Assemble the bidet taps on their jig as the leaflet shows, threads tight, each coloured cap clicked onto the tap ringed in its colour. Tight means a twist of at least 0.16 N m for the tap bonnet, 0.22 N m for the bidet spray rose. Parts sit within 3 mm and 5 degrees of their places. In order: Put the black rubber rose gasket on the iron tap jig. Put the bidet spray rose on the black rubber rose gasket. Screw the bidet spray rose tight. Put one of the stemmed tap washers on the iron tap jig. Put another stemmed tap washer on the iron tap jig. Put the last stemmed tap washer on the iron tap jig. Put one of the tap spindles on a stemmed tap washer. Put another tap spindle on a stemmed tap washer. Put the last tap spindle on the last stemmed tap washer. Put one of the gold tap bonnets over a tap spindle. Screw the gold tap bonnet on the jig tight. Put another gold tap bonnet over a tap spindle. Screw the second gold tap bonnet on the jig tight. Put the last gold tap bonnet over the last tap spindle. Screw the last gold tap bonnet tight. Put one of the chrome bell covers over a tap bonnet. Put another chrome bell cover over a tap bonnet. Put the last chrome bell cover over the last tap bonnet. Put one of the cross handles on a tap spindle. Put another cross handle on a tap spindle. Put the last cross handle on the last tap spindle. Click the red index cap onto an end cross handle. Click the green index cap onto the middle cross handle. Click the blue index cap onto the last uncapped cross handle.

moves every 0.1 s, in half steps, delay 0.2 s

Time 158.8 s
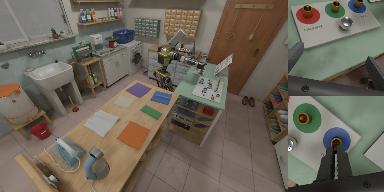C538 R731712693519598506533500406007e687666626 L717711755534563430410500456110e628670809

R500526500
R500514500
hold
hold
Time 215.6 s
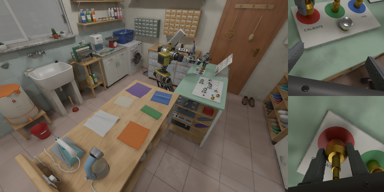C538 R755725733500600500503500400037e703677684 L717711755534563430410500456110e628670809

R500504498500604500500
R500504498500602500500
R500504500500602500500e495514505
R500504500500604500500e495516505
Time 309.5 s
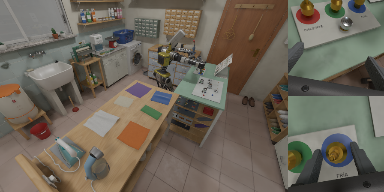C538 R731722692536591480452500412050e692670633 L717711755534563430410500456110e627670809

R500502500500496502500
R500502500501492506500
R500502500502488510500
R500502502503484514500
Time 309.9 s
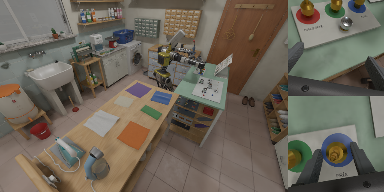C538 R731722692534592482455499411050e692670633 L717711755534563430410500456110e627670809

R499504502504478517500
R499504502505476519500
R499504502505476519500
R498504500505476519500
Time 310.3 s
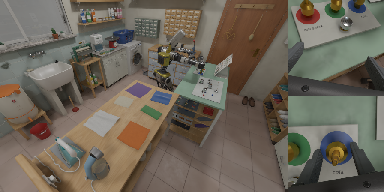C538 R731723693526596488467497406050e691669632 L717711755534563430410500456110e627670809

R498504500505476521500
R498504500505476519500
R498504500504476517500
R498502500504478517500
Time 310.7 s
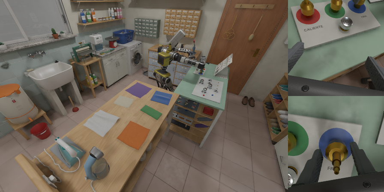C538 R731724693511599496487498401050e691669631 L717711755534563430410500456110e627670809

R500502500503484514500
R500502500502490508500
R500502498501494504500
R500502498501480504500
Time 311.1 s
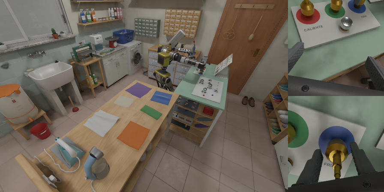C538 R730724693501600500500500400050e691669632 L717711755534563430410500456110e627670809

R500500500500452502500
R500500500500426500500
R500500500500408500500e500492500
R500500500500400500500
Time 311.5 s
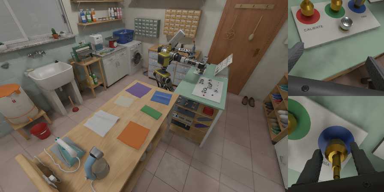C538 R730725693500600500526500403050e691669632 L717711755534563430410500456110e627670809

R500500500500398500500
R500502500500398500500
R500500500500398500500
R500500500500398500500
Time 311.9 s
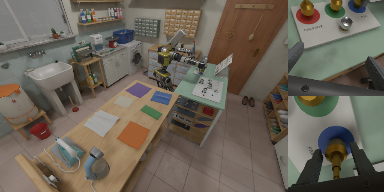C538 R730725693500600500589500455050e691669632 L717711755534563430410500456110e627670809

R500500500500398500500
R500500500500398500500
R500500500500398500500
R500500500500398500500
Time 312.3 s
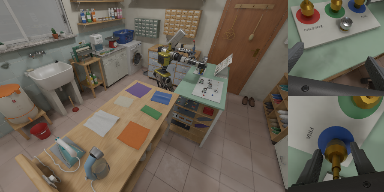C538 R730725693500600500595500530050e691669632 L717711755534563430410500456110e628670809

R500500500500398500500
R500500500500398500500
R502500500500400500500e502492501
R502500500500400500500
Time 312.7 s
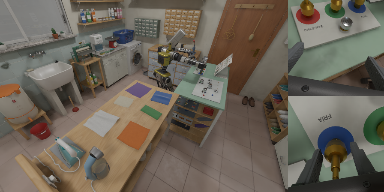C538 R730725693500600500555500583050e691669632 L717711755534563430410500456110e627670809

R500500500500398500500
R500500500498404500500
R500500500498414500500
R500500500500438500500
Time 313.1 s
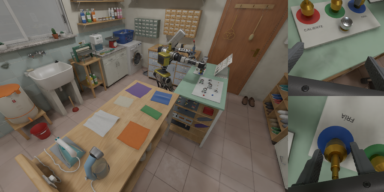C538 R730725693500600500474500597050e691668632 L717711755534563430410500456110e627670809

R500500500500472500500
R500500500500494500500
hold
hold
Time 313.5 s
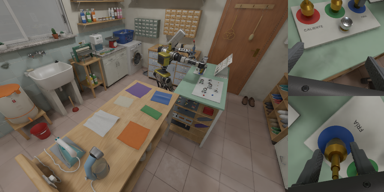C538 R730725693500600500448500586050e691668632 L717711755534563430410500456110e627670809

R500500500500500500496
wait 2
R500500500500500500496
hold
R500500500500500500496
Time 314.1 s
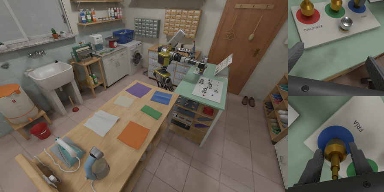C538 R730725693500600500448500586046e691668632 L717711755534563430410500456110e627670809

hold
R500500500500500500496
hold
hold
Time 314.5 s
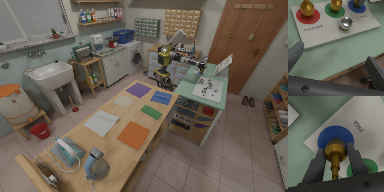C538 R730725693500600500448500586037e691668632 L717711755534563430410500456110e627670809

R500500500500512500500
R500500500500532500496
R500502500500558500500
R498500500500582500500
